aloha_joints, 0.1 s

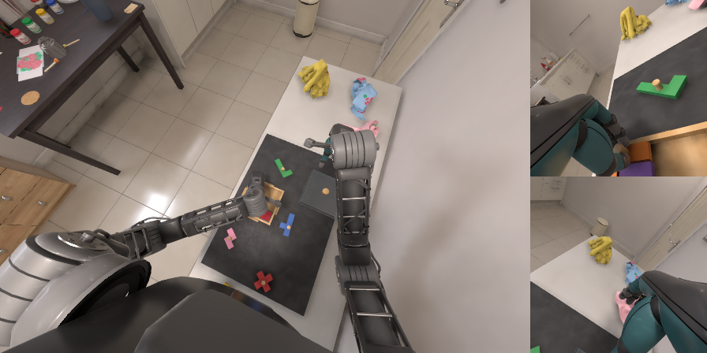R joints 27 2 -31 113 -3 -103 30, 527 -55 310, 0 0 -100, 100 0 0, 96, tips 15 -12 123, 21 106 124, 4 106 125, -13 107 122. L joints -4 21 -45 111 -28 -83 71, 394 137 49, 4 10 -99, -92 -38 -8, 6, tips 15 -34 124, 24 -55 125, 6 -55 126, -10 -43 58. Torso joints 449. Camera 207 21 824, 28 13 -95, 41 -91 0
[-0.064, 0.375, -0.777, 1.929, -0.490, -1.441, 1.238, 0.07, 0.015, -0.034, 0.124, 0.024, -0.055, 0.125, 0.006, -0.055, 0.126, -0.010, -0.043, 0.058, 0.473, 0.043, -0.539, 1.968, -0.052, -1.797, 0.526, 1.00, 0.015, -0.012, 0.123, 0.021, 0.106, 0.124, 0.004, 0.106, 0.125, -0.013, 0.107, 0.122, 0.449]

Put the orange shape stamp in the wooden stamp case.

[-0.067, 0.374, -0.778, 1.925, -0.493, -1.437, 1.242, 0.00, 0.015, -0.040, 0.122, 0.023, -0.053, 0.125, 0.006, -0.051, 0.124, -0.010, -0.043, 0.058, 0.473, 0.043, -0.539, 1.968, -0.052, -1.797, 0.526, 1.00, 0.015, -0.012, 0.123, 0.021, 0.106, 0.124, 0.004, 0.106, 0.125, -0.013, 0.107, 0.122, 0.449]
